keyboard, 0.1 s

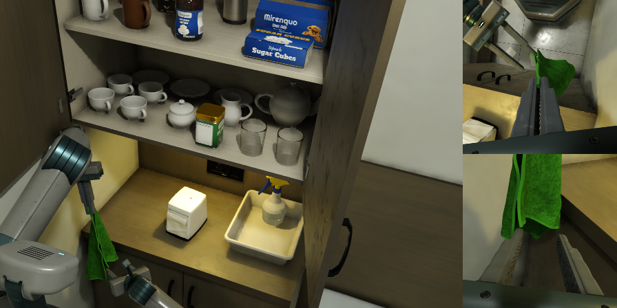R -318 1300 1109, -50 47 73, 83 0 56, 50. L -400 1071 1162, 17 96 -23, -98 18 3, 3. Camera 1313, 4 57 82, 100 -7 0

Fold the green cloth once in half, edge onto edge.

R> d2 w1 L> d1 s1 q1
